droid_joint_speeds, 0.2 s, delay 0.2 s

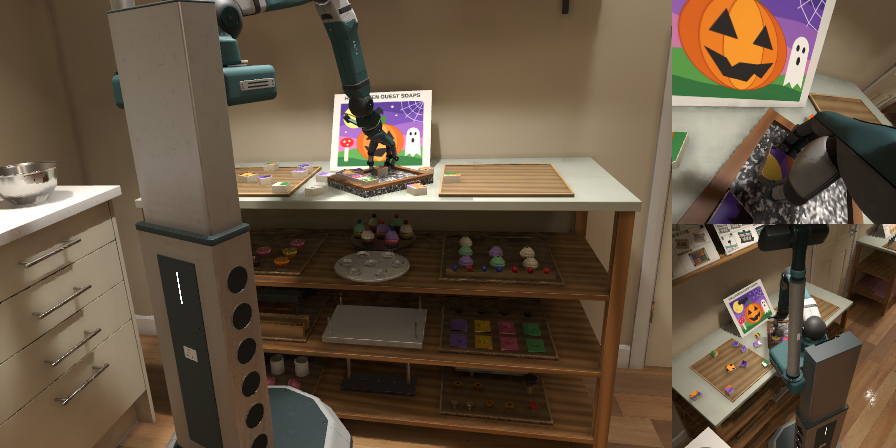R joints 11 68 96 -16 18, 619 -81 46, -2 20 -98, 90 -43 -11, 41, tips 15 18 124, 21 73 125, 4 75 125. Torso joints 876. Base. Camera -831 -954 402, 77 56 -31, 57 -82 -6

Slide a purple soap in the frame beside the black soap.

[0.00, -0.04, 0.03, 0.01, 0.00, 0.74, 0.000, 0.000, 0.000, 0.000, -0.007, -0.002, 0.000, -0.005, 0.002, 0.000, 0.000, 0.000, 0.00]
